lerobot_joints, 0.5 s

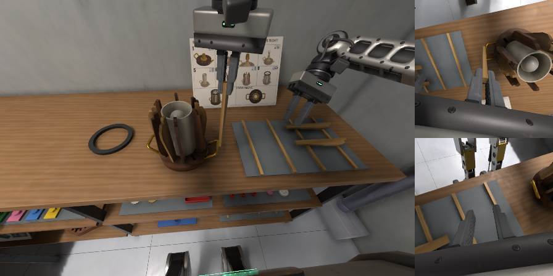R joints 97 54 -102 72 -48 106 30, 420 -293 151, -49 44 -75, 26 90 36, 31. L joints 125 0 -99 78 -54 90 50, 389 -69 281, 0 0 -100, 42 91 0, 7. Torso joints 415. Base. Head -5 48. Camera 119 -7 426, 67 -6 -74, -9 -100 0
{"right_j1.pos": 97.3, "right_j2.pos": 53.7, "right_j3.pos": -102.1, "right_j4.pos": 71.5, "right_j5.pos": -47.9, "right_j6.pos": 105.9, "right_j7.pos": 30.3, "right_grip.pos": 28, "left_j1.pos": 125.2, "left_j2.pos": 0.4, "left_j3.pos": -99.0, "left_j4.pos": 77.6, "left_j5.pos": -54.0, "left_j6.pos": 89.9, "left_j7.pos": 49.7, "left_grip.pos": 7, "t1.pos": 414.5, "forward.pos": 0.0, "left.pos": 0.0, "turn_left.pos": 0.0, "pan.pos": -5.1, "tilt.pos": 47.9}

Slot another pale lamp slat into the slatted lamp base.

{"right_j1.pos": 97.9, "right_j2.pos": 53.7, "right_j3.pos": -100.6, "right_j4.pos": 73.1, "right_j5.pos": -57.0, "right_j6.pos": 108.4, "right_j7.pos": 11.3, "right_grip.pos": 28, "left_j1.pos": 123.8, "left_j2.pos": 2.9, "left_j3.pos": -96.8, "left_j4.pos": 81.7, "left_j5.pos": -56.0, "left_j6.pos": 90.4, "left_j7.pos": 33.6, "left_grip.pos": 0, "t1.pos": 414.9, "forward.pos": 0.1, "left.pos": 0.0, "turn_left.pos": 0.0, "pan.pos": -5.0, "tilt.pos": 47.9}
